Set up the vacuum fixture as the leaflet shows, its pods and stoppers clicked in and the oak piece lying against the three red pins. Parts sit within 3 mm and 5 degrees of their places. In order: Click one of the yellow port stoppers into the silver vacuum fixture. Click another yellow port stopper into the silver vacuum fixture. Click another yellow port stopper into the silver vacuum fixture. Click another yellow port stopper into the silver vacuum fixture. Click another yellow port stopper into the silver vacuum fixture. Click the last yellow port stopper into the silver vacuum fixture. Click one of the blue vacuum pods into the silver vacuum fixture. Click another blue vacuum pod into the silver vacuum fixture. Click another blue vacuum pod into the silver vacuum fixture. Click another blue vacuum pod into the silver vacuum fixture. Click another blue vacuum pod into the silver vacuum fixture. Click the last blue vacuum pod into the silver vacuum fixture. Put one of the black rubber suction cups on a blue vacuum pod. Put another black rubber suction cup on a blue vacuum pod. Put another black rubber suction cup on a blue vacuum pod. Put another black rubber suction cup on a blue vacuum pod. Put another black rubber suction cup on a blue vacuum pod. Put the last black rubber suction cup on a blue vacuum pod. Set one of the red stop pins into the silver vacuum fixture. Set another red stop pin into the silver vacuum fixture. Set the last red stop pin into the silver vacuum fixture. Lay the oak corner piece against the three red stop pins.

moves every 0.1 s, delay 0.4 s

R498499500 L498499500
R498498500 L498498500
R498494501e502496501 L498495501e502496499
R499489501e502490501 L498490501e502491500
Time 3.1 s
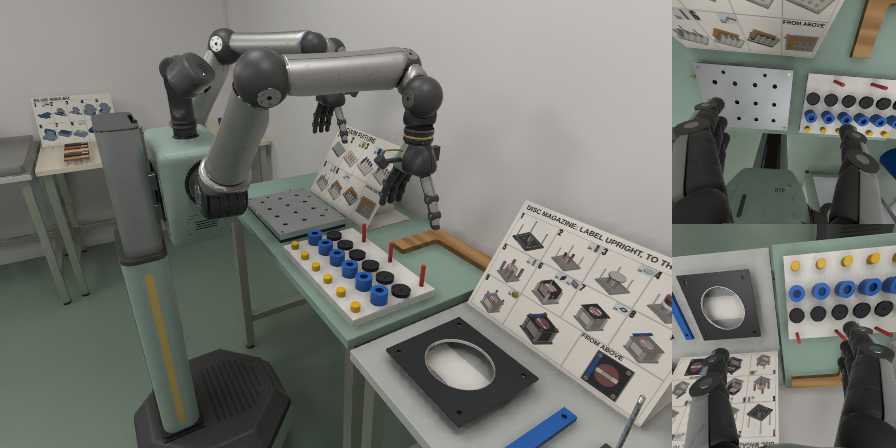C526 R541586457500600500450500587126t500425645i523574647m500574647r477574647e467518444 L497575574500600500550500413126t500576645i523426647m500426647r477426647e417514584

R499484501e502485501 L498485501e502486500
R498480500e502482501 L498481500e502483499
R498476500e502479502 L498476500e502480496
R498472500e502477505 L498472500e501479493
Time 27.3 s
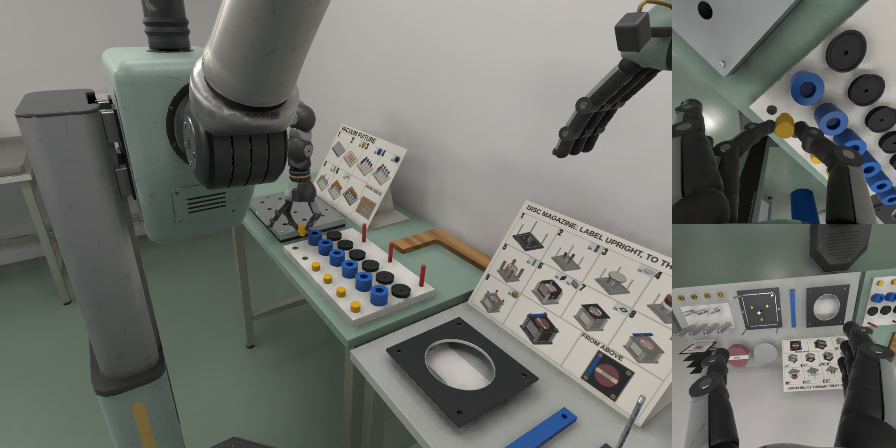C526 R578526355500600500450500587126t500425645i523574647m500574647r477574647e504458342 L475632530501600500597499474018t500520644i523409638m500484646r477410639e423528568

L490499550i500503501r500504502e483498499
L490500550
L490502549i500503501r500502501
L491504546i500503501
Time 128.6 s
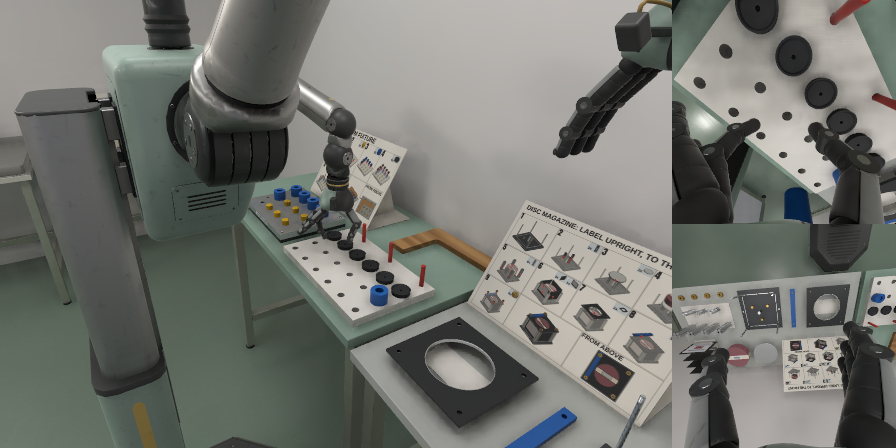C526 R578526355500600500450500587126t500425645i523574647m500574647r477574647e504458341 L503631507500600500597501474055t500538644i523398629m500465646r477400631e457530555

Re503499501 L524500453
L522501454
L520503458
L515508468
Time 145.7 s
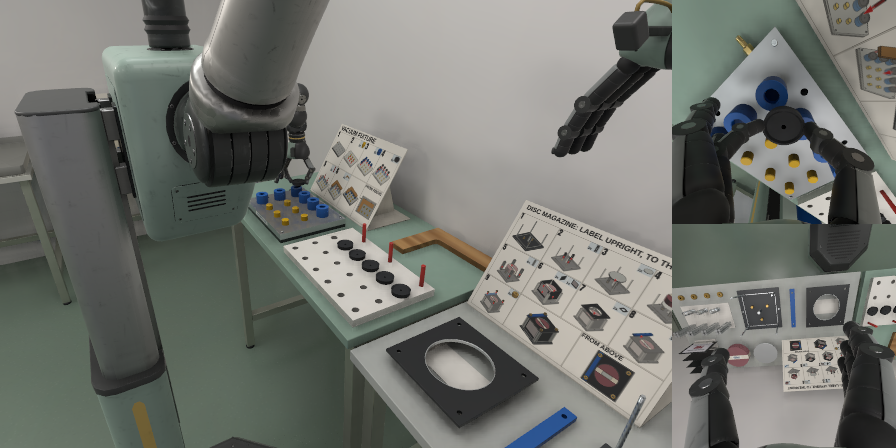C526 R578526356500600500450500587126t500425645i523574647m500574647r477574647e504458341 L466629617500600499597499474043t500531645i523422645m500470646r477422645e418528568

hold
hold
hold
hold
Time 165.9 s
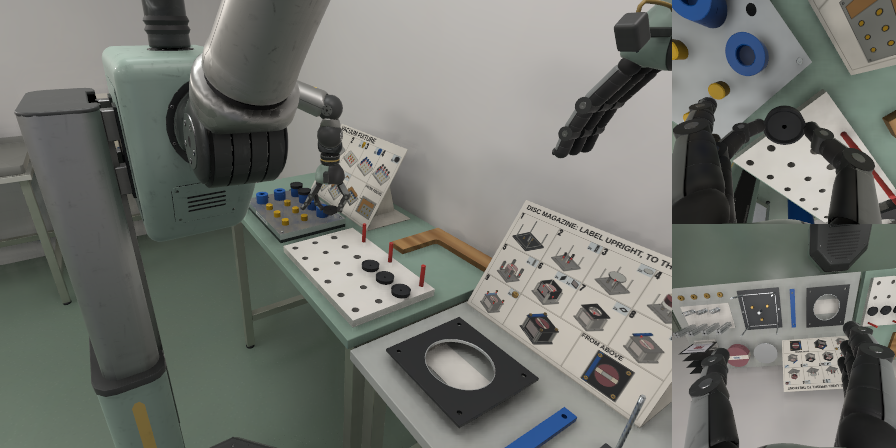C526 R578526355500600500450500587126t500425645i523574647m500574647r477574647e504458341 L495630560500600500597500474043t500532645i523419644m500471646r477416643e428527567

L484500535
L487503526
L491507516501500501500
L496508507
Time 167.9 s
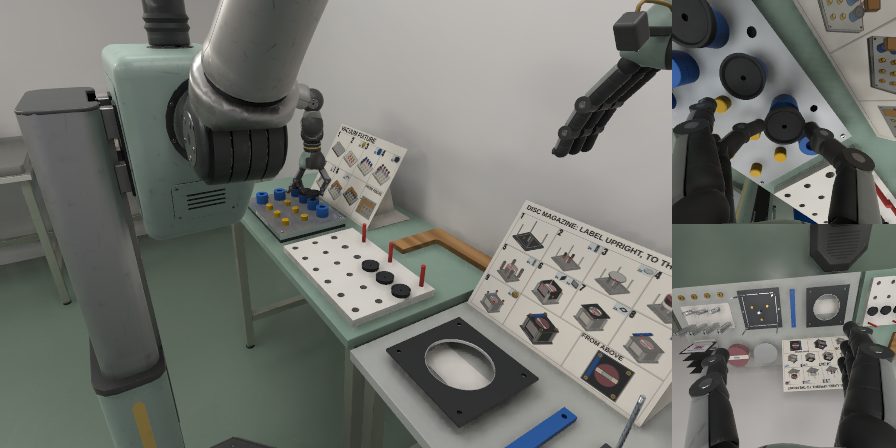C526 R578526355500600500450500587126t500425645i523574647m500574647r477574647e504458341 L480631593499600500597501474043t500532645i523419644m500471646r477416643e418527568

L499503499
L499503499
L499503500
L498503499
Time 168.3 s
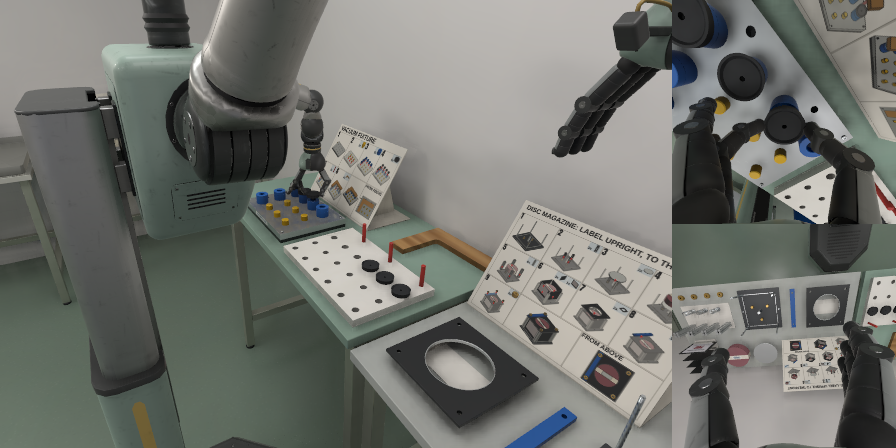C526 R578526355500600500450500587126t500425645i523574647m500574647r477574647e504458341 L480632593500600500597501474043t500532645i523419644m500471646r477416643e419528568

L498504499
L499503500
L499504500
L499503499
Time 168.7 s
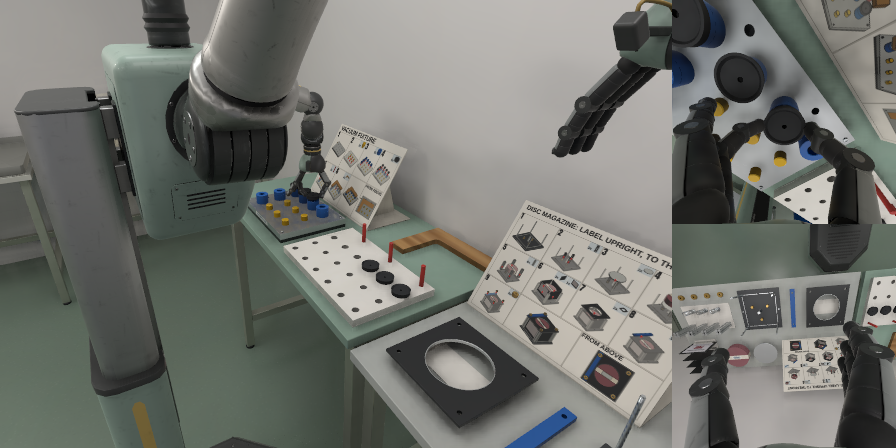C526 R578526355500600500450500587126t500425645i523574647m500574647r477574647e504458341 L480634594500600500597501474043t500532645i523419644m500471646r477416643e419528568

hold
hold
hold
L499501499t500492498m500512497r500498499
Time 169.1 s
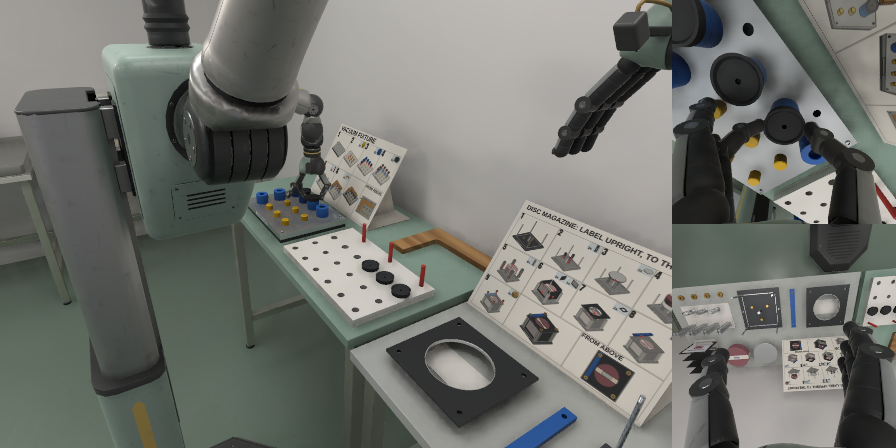C526 R578526355500600500450500587126t500425645i523574647m500574647r477574647e504458341 L480635594500600500597500474043t500532645i523419644m500471646r477416643e420529568

L499500499t500501500m500501500r500499500
Lm500499500
Lt500501500
Lt500501500r500501500
Lt500501500i500499499m500499500r500499500
Lt500505500i500495497m500495500r500497498
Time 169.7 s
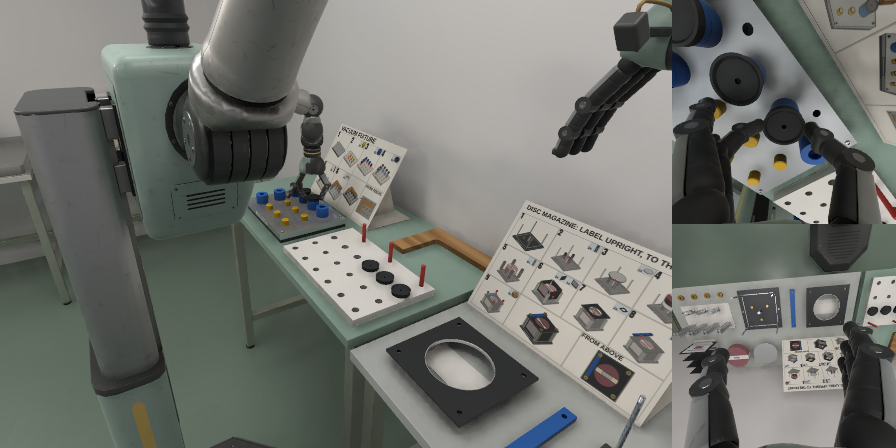C526 R578526355500600500450500587126t500425645i523574647m500574647r477574647e504458341 L480635594500600500597500474045t500533644i523419644m500469646r477415643e420529568

L499498499t500508500i500487492m500492500r500489493
L499492499t500506500i500487492m500494500r500488492
L501485498t500503500i500487491m500497500r500487490
L505482488i500490492r500491493
L510482476i500493494r500496497
L516486464r500496496
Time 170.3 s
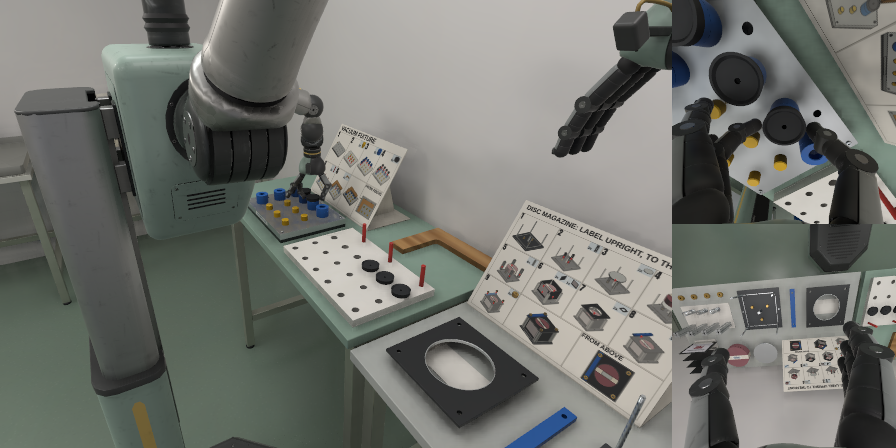C526 R578526355500600500450500587126t500425645i523574647m500574647r477574647e504458341 L480636593499600500597501474054t500537645i523414641m500465646r477412641e420529568

L520492455i500497498
L522497451r500497497e518497498
L522501451r500498498e522498498
L522502452e525501496
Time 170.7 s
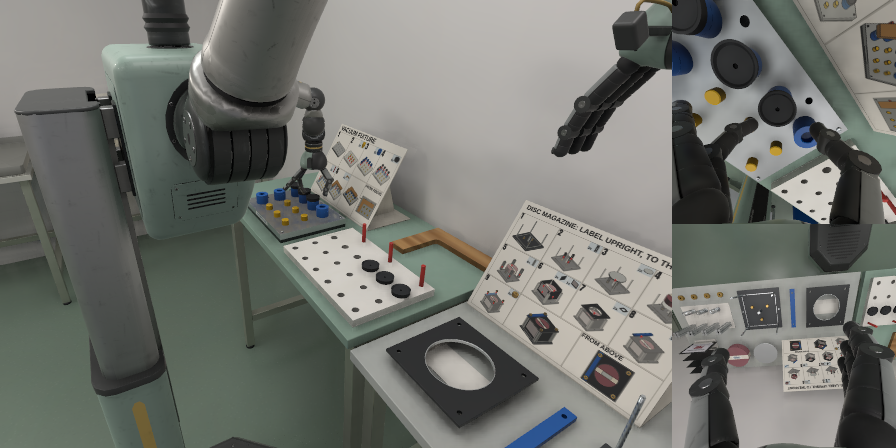C526 R578526356500600500450500587126t500425645i523574647m500574647r477574647e504458341 L483629588500600500597500474059t500539644i523400631m500462646r477400632e418527568

L521503452e526503495
Re502501502 L521503452e528504493
L522502452r500498498e532504491
Re503498499 L522503452r500495496e533504489
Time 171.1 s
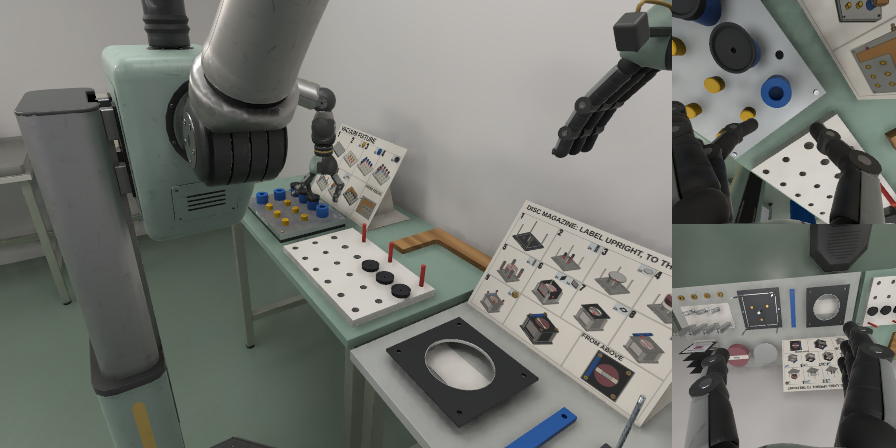C526 R578526355500600500450500587126t500425645i523574647m500574647r477574647e504458341 L491627571500600501597501474059t500539645i523397629m500462646r477401633e425526567

L521505452e535506487
Re502498500 L522504453499500499500e535505485
L521505453
L522503453r500498498
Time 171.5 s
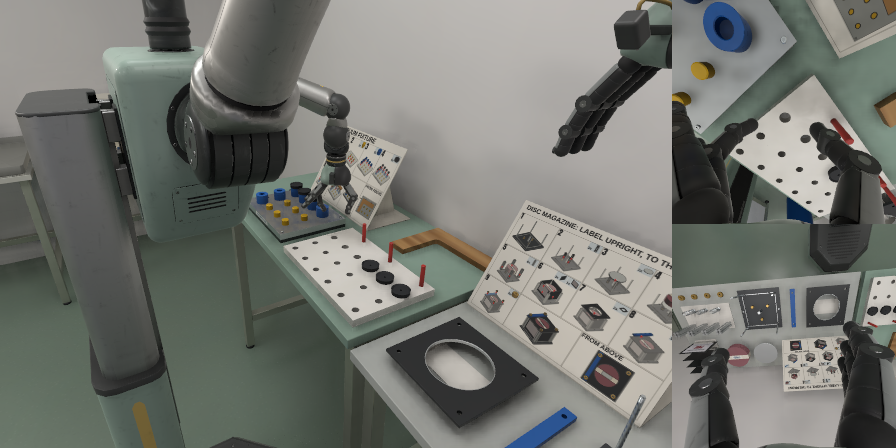C526 R578526355500600500450500587126t500425645i523574647m500574647r477574647e504458342 L502629548500600501597500474059t500539645i523397629m500462646r477403634e437527564

L520506454
L521506454
L520508456r500497498
L516511464
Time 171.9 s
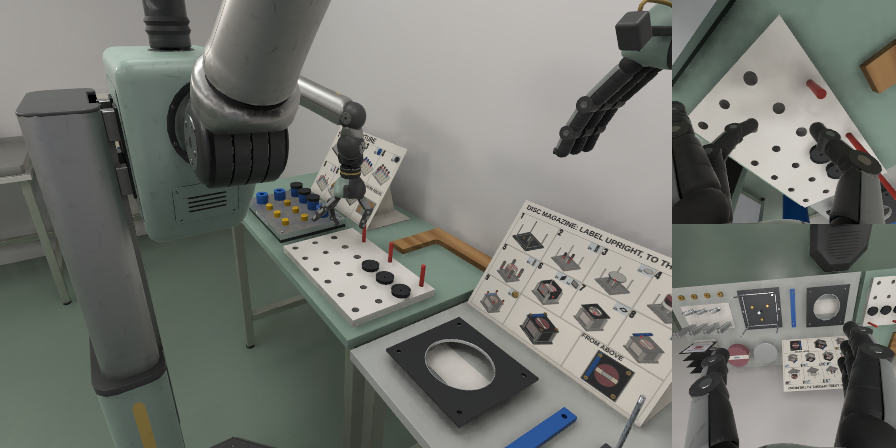C526 R578526355500600500450500587126t500425645i523574647m500574647r477574647e504458342 L512631527500600500597500474059t500539645i523397629m500462646r477399631e452529558

L512513471r500498498
L506513484
L502512493
L499507499
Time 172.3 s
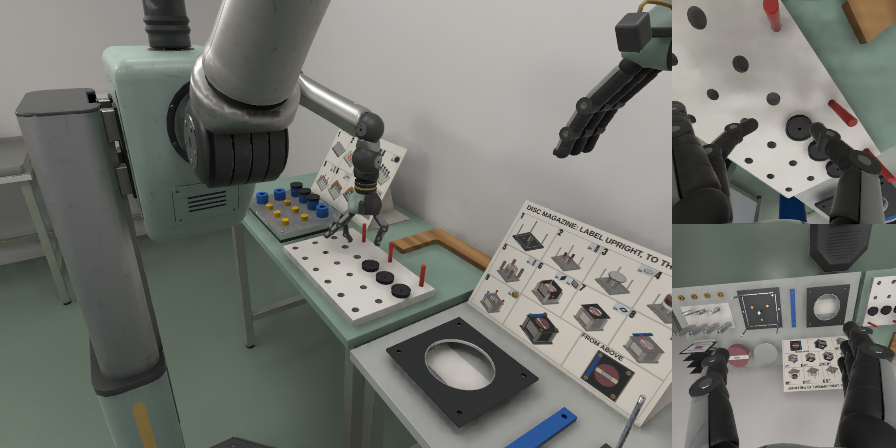C526 R578526355500600500450500587126t500425645i523574647m500574647r477574647e504458341 L521634507500600500597500474059t500539645i523397629m500462646r477399631e467533547

L498502500
hold
hold
hold
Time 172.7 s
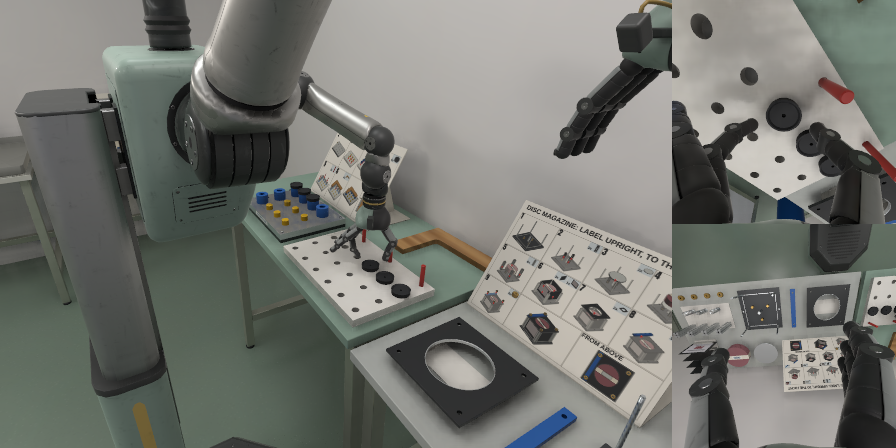C526 R578526355500600500450500587126t500425645i523574647m500574647r477574647e504458341 L525640498500600500597500474059t500539645i523397629m500462646r477397629e473538540

hold
L498499501
L498499502
hold
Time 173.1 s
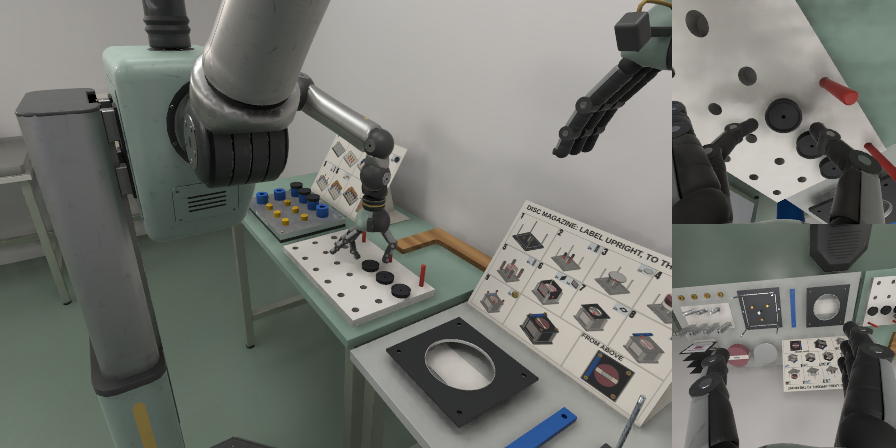C526 R578526355500600500450500587126t500425645i523574647m500574647r477574647e504458341 L525641498500600500597500474059t500539645i523397629m500462646r477397629e473538540

hold
hold
L499506501
L499512501
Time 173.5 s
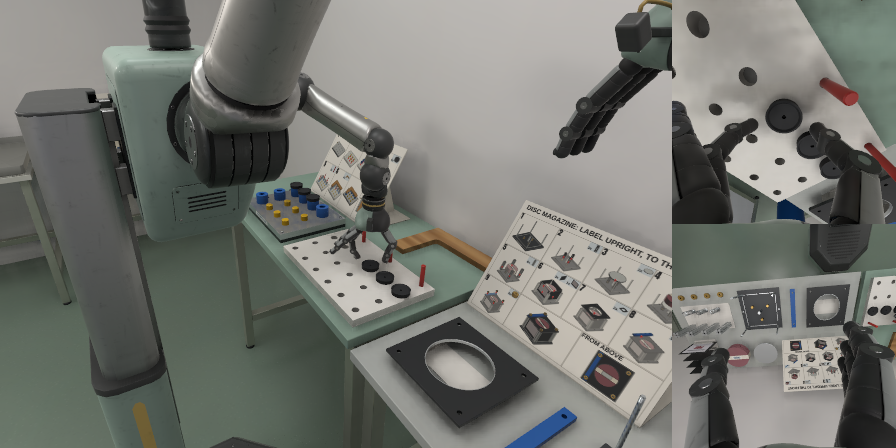C526 R578526355500600500450500587126t500425645i523574647m500574647r477574647e504458341 L525641498500600500597500474059t500539645i523397629m500462646r477397629e473538541

L498512500
L499509500t500498500m500502500
L499505501t500495500m500505500
hold
Lt500495500m500505500
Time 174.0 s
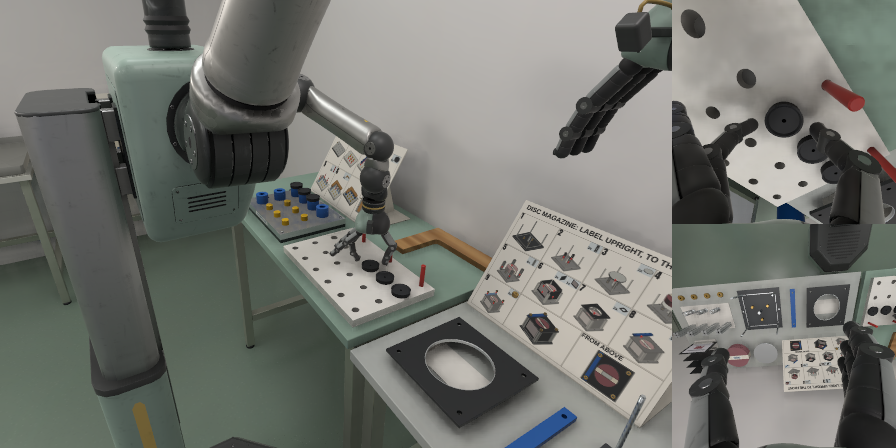C526 R578526355500600500450500587126t500425645i523574647m500574647r477574647e504458341 L525643498500600500597500474059t500539645i523397629m500462646r477397629e473540540

Lt500496500m500505500
Lt500495500m500505500
Lm500505500
Lt500498500m500503500r500501501
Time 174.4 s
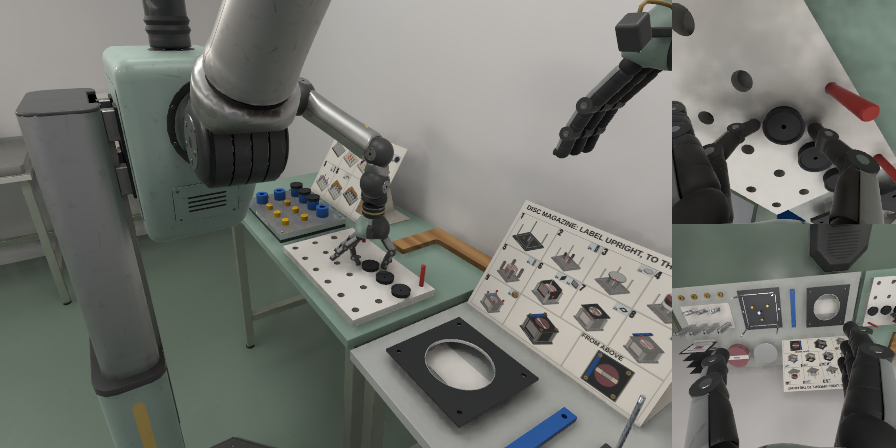C526 R578526355500600500450500587126t500425645i523574647m500574647r477574647e504458341 L525646499500600500597500474053t500536645i523397629m500465646r477397629e473541540

Lt500493499i500503503m500512498r500504504
L499493500t500487497i500506505m500521494r500506505
L499486501t500485496i500506505m500523493r500506505
L496479506t500483496i500506505m500523493r500506505e498485505
L492477513i500506505r500506505
L487481527i500506505m500523493r500506505
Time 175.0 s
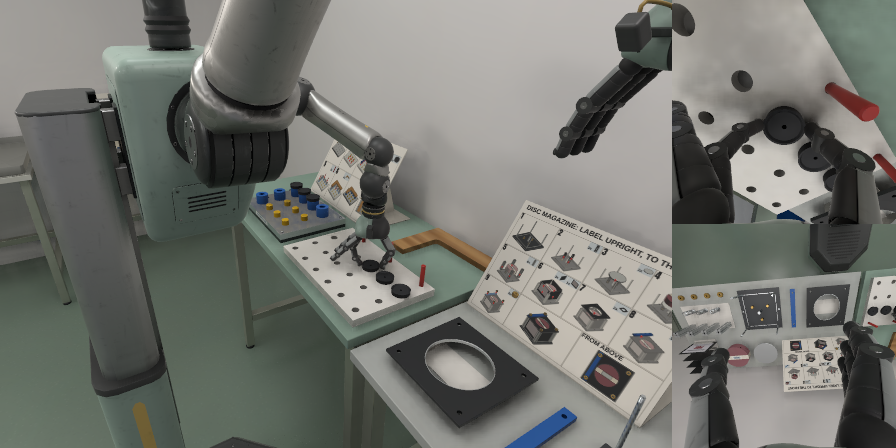C526 R578526355500600500450500587126t500425645i523574647m500574647r477574647e504458341 L525646499500600500597500474044t500533645i523399630m500470647r477399630e473541540

L481488540i500506504r500506504
L478493546
L478494547i500503502r500503502
L478494546i500504503r500504502
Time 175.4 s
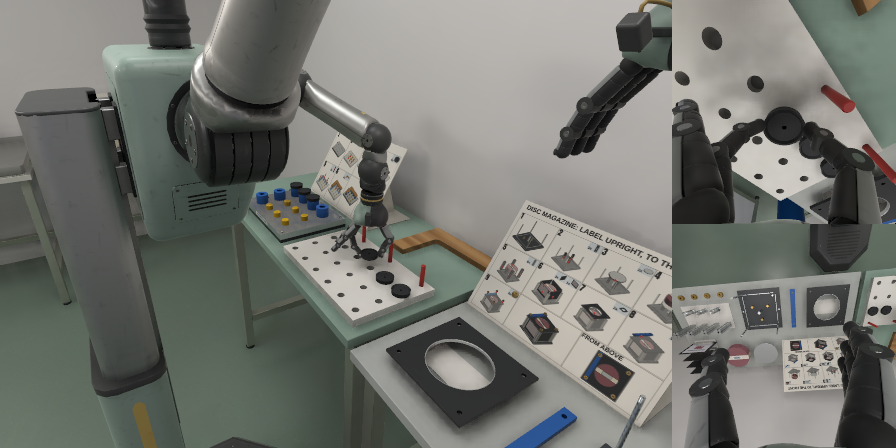C526 R578526355500600500450500587126t500425645i523574647m500574647r477574647e504458341 L523637503500600500597500474042t500532645i523406636m500471646r477406637e471536543

L478494546
L478494545i500501501r500503502
L478494546i500498499r500504502
L478494547e472491512
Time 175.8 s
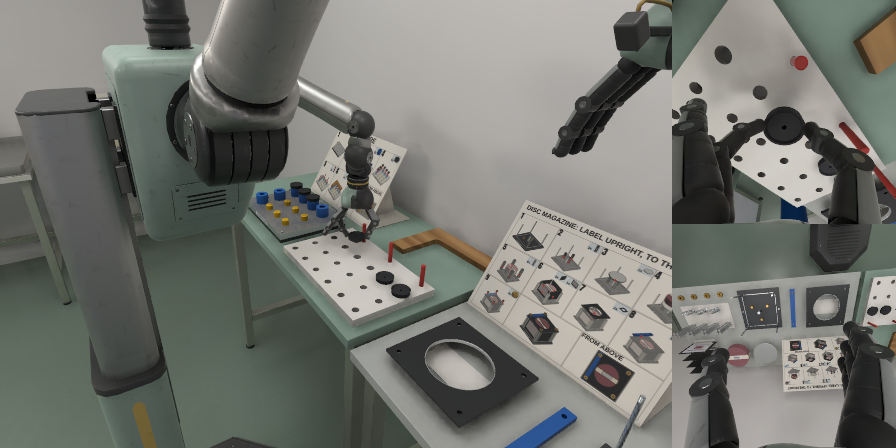C526 R578526355500600500450500587126t500425645i523574647m500574647r477574647e504458341 L516634520500600500597499474042t500531645i523411640m500471646r477411640e458532554

L478495545r500502501
L478494546501500500500r500502501
L478494545
L479493544
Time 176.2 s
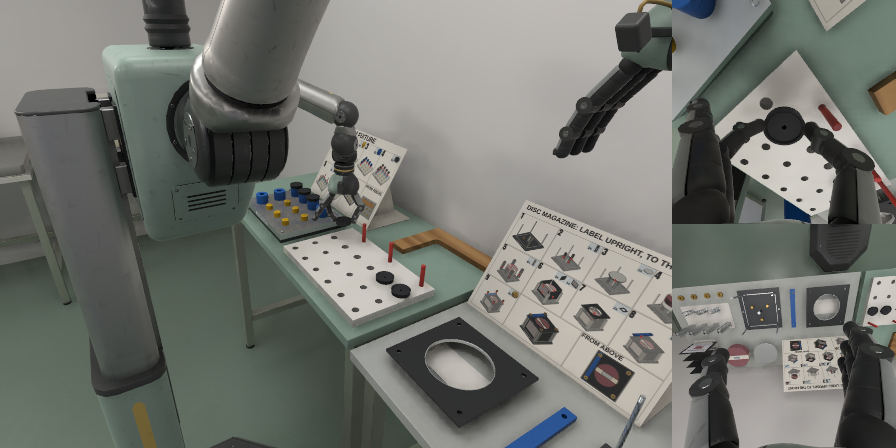C526 R578526355500600500450500587126t500425645i523574647m500574647r477574647e504458341 L505632543500600500597500474042t500531645i523413641m500471646r477417643e443530562

L479495542
L482498536
L486500527
L491503517
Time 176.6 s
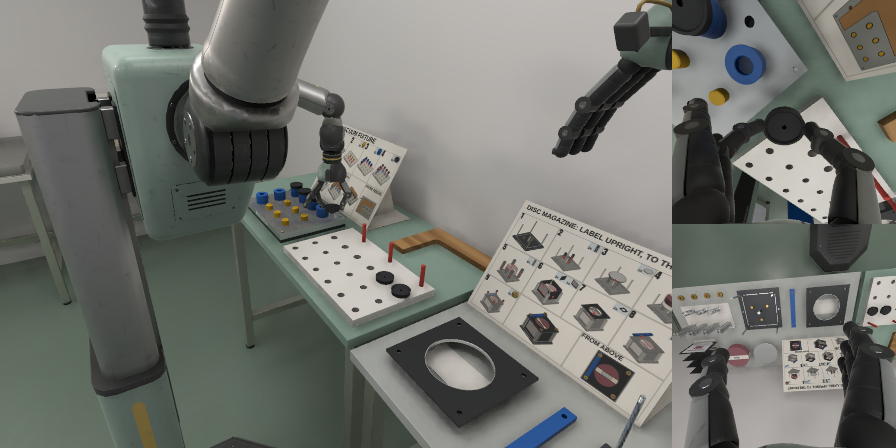C526 R578526355500600500450500587126t500425645i523574647m500574647r477574647e504458341 L497629563500600500597500474042t500531645i523411640m500471646r477419644e431527566

L495506508
hold
L499501500
hold
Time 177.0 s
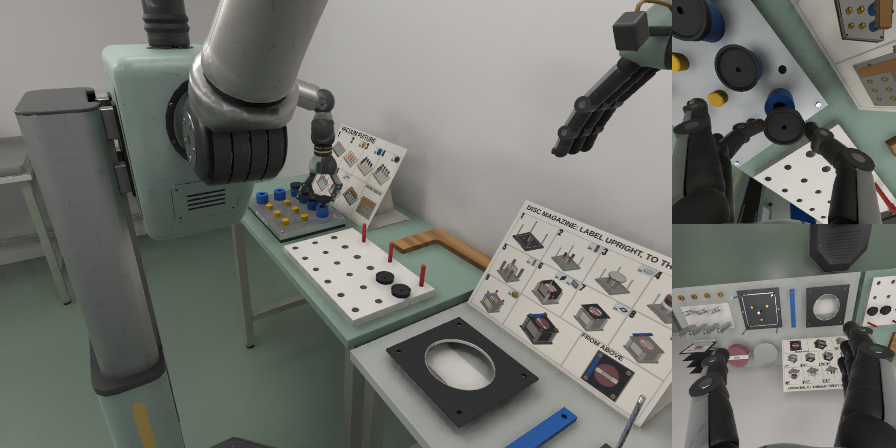C526 R578526355500600500450500587126t500425645i523574647m500574647r477574647e504458341 L490629576500600500596500474042t500532645i523411640m500471646r477419644e423526568

hold
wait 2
L500499499
hold
hold
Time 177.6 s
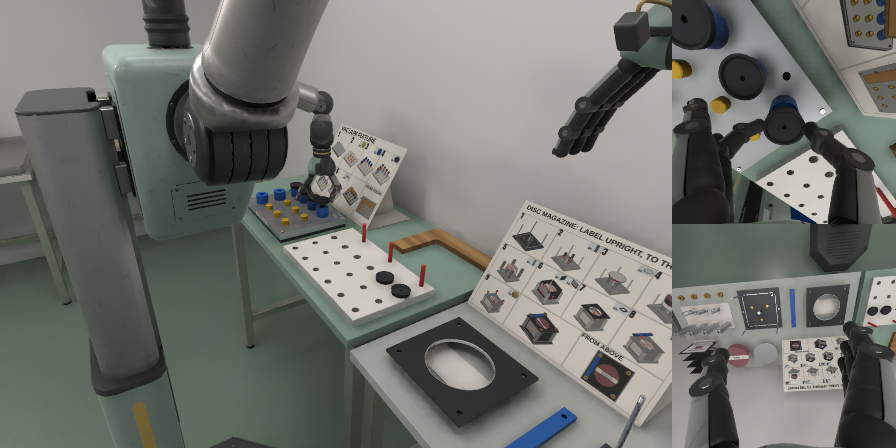C526 R578526355500600500450500587126t500425645i523574647m500574647r477574647e504458341 L489631578500600500597500474042t500532645i523411640m500471646r477419644e423527568

L499499499
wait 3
L498500500
L498501501
L499502500
L499503500
L499504500
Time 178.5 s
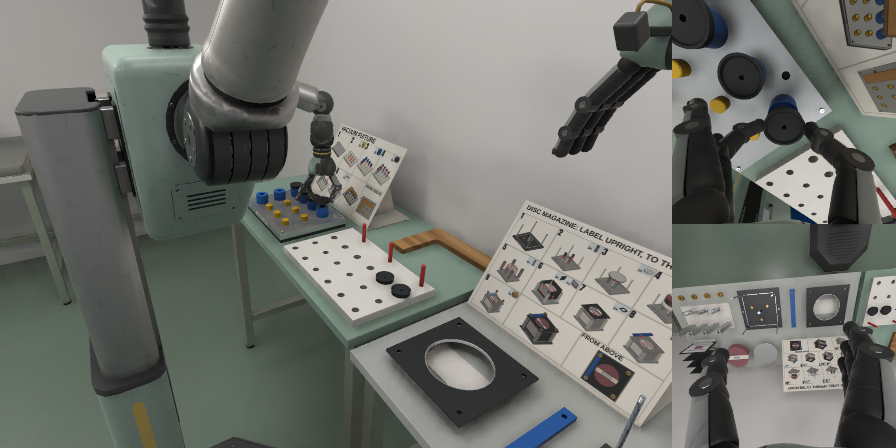C526 R578526355500600500450500587126t500425645i523574647m500574647r477574647e504458341 L489631578500600500597500474042t500531645i523411640m500471646r477419644e423527568

L499504500
L499503499
L499503499
L499504499
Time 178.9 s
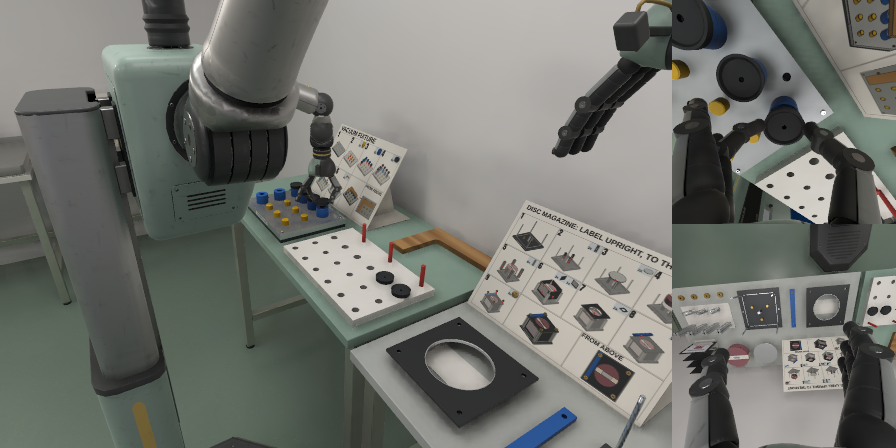C526 R578526355500600500450500587126t500425645i523574647m500574647r477574647e504458341 L489632579500600500597500474042t500531645i523411640m500471646r477419644e423528568

L499504500
L499504500
hold
L499502500
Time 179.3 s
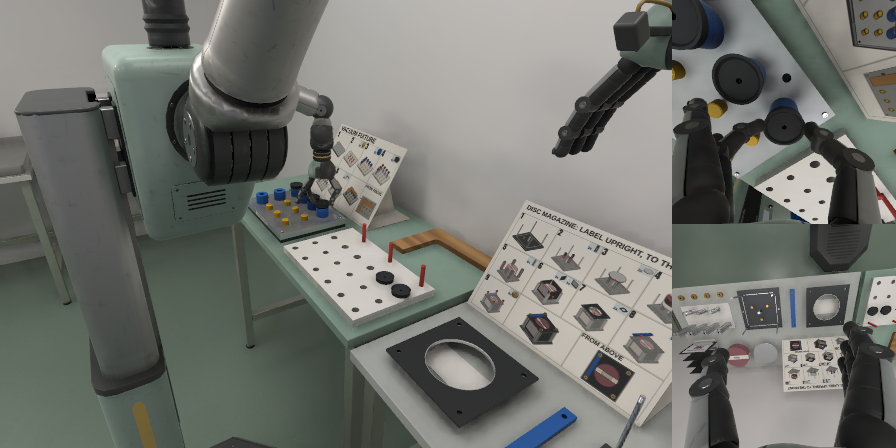C526 R578526355500600500450500587126t500425645i523574647m500574647r477574647e504458341 L489634579500600500597500474042t500531645i523411640m500471646r477419644e424529567

hold
hold
L498501500t500488497m500518495r500501500
L498500500t500496499m500506499
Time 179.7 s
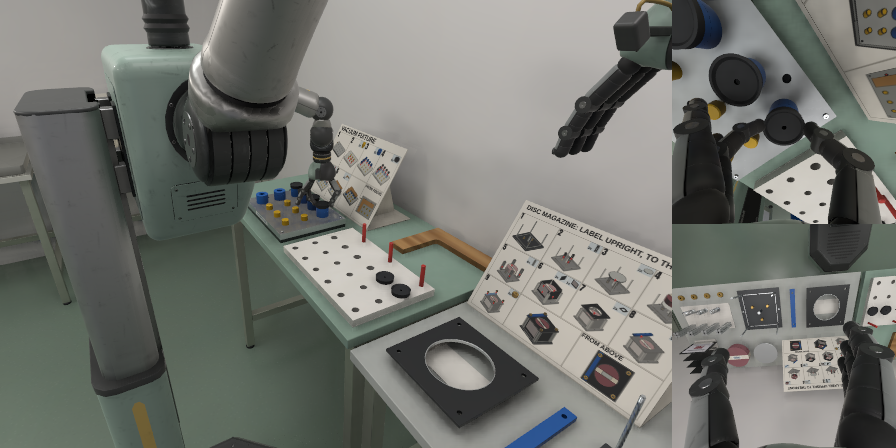C526 R578526355500600500450500587126t500425645i523574647m500574647r477574647e504458341 L489635579500600500597500474042t500531645i523411640m500471646r477419644e424529567

Lt500501500m500500501r500499500
Lm500499500r500499500
Lt500501500
Lt500501500m500500499
Lt500503500m500498500
L499498499t500507500i500496497m500493500r500493496
L499492499t500508500i500493495r500488493
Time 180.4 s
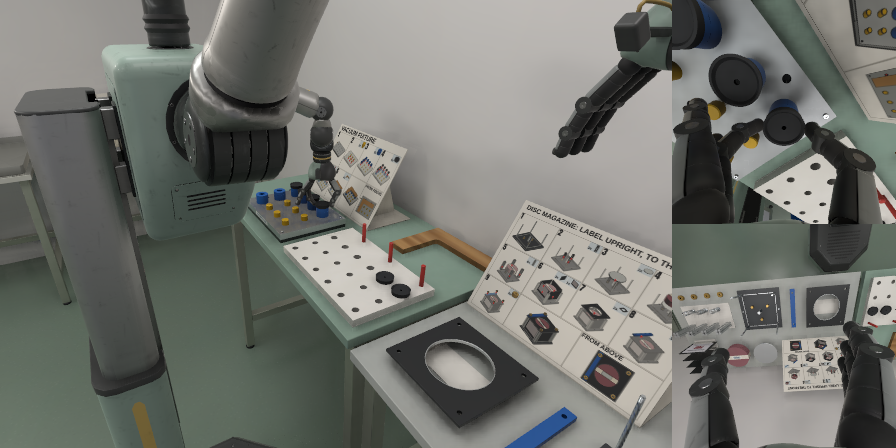C526 R578526355500600500450500587126t500425645i523574647m500574647r477574647e504458341 L489635579500600500597500474046t500533645i523411640m500469647r477419644e424529567

L500485497t500504500i500490492r500488492
L505481488r500490493
Re502501502 L510482476e509490498
L517486464i500497498r500494495
L520492456
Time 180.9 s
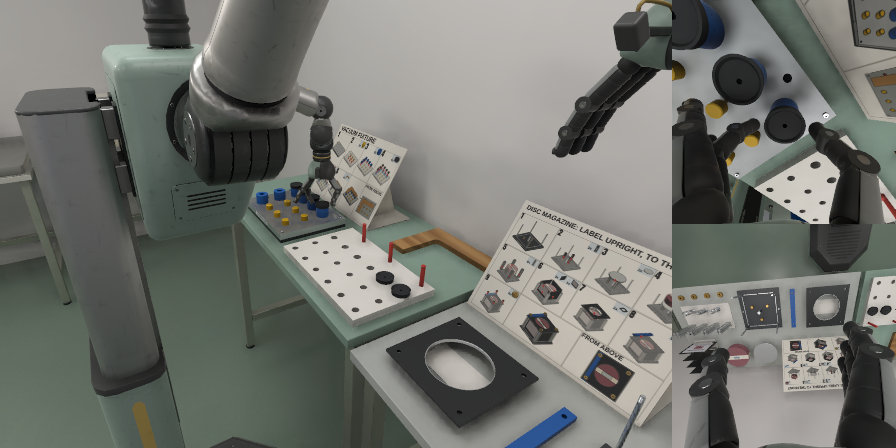C526 R578526355500600500450500587126t500425645i523574647m500574647r477574647e504458341 L489634579500600500597500474056t500538645i523408638m500464646r477413641e424529567

L521496452i500496497
L522498450i500495495r500496496
L522500451
L522502452i500496496
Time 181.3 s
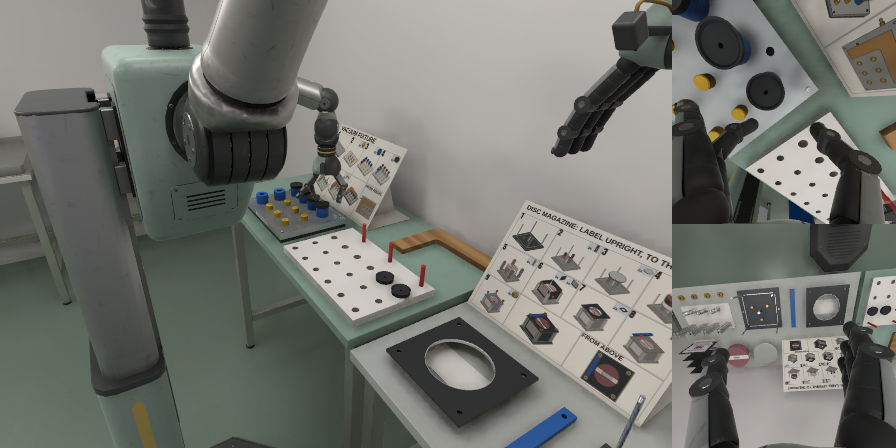C526 R578526355500600500450500587126t500425645i523574647m500574647r477574647e504458341 L493627569501600500597500474059t500540645i523404635m500462646r477405636e426525567

L521503452i500496496r500495496e535502486
L522502452i500496496
L522502453
L521502453r500496497
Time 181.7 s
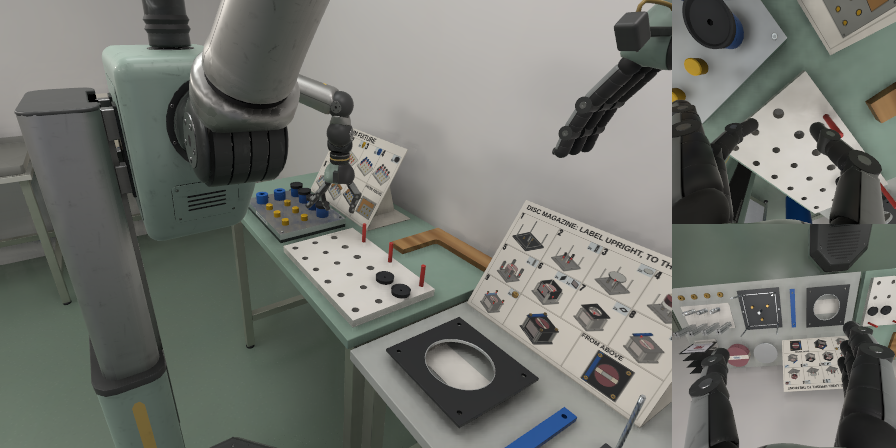C526 R578526355500600500450500587126t500425645i523574647m500574647r477574647e504458341 L503626548500600501597500474059t500540645i523401632m500462646r477405636e437526564

L521502453r500496496
L521502453i500496496r500496496
L521504453
L521506454
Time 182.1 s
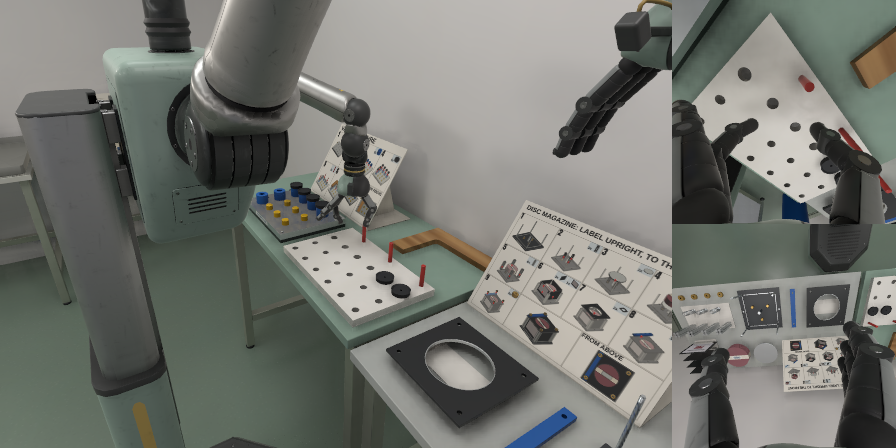C526 R578526355500600500450500587126t500425645i523574647m500574647r477574647e504458342 L514628525500600501597500474059t500540645i523402633m500462646r477402634e453528557

L520508455
L518510457i500496496e529507466
L515514464
L511516472
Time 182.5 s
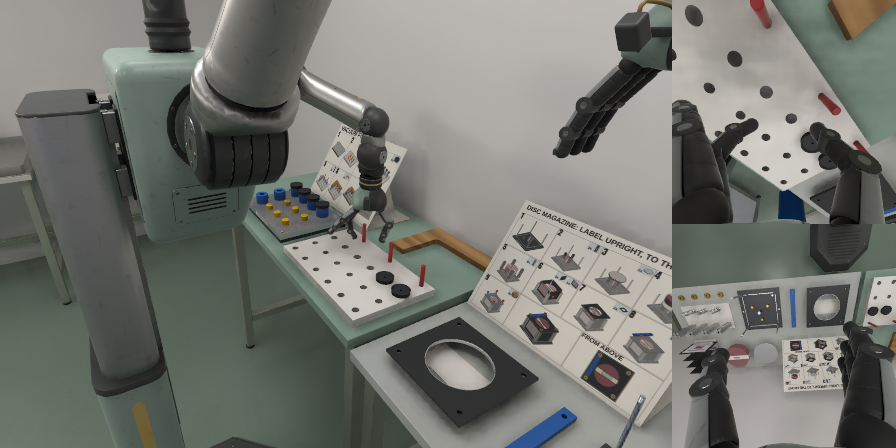C526 R578526355500600500450500587126t500425645i523574647m500574647r477574647e504458342 L523629507500600500597500474059t500540645i523402633m500462646r477399630e468531546

L506516484
L502513494i500496496
L499508499
L498502500
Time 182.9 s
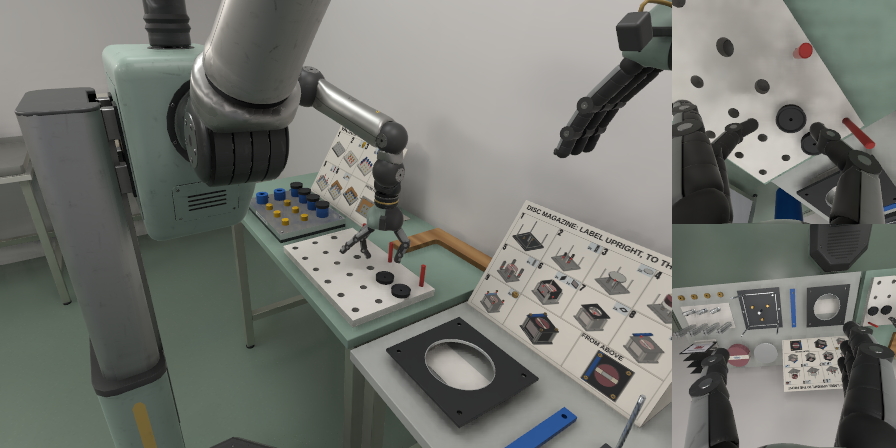C526 R578526355500600500450500587126t500425645i523574647m500574647r477574647e504458341 L532635487500600501597500474059t500540645i523402633m500462646r477398629e480534532

hold
Li500496496
hold
hold
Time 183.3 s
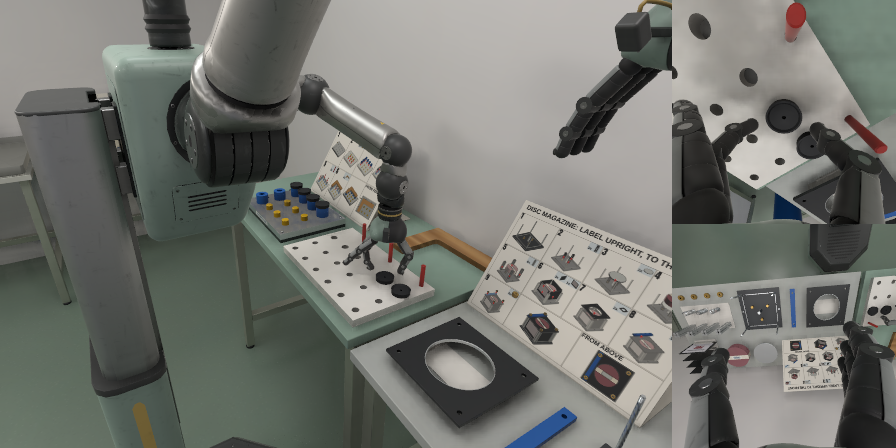C526 R578526355500600500450500587126t500425645i523574647m500574647r477574647e504458341 L534640484500600500597500474059t500540645i523402633m500462646r477398629e483538528

L498499501
L498499502
Li500496497
hold
